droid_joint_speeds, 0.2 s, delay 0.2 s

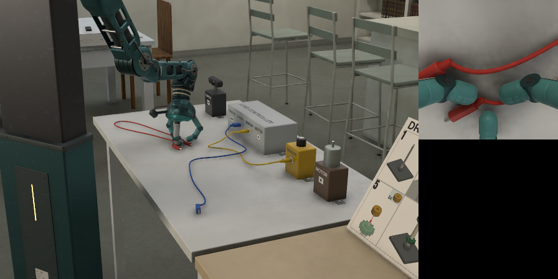R joints 5 23 57 -11 -111 -20, 457 -44 853, 12 3 -99, 96 24 12, 24, tips 0 -21 136, 18 10 136, -18 10 136. Torso joints 836. Base. Camera -1144 -1069 1538, 82 47 -34, 50 -87 0

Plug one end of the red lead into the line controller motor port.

[-0.01, 0.10, -0.20, -0.01, 0.06, 0.01, 0.90, 0.000, 0.007, -0.002, -0.005, -0.003, 0.000, 0.005, -0.003, 0.000, 0.000, 0.000, 0.000, 0.00]
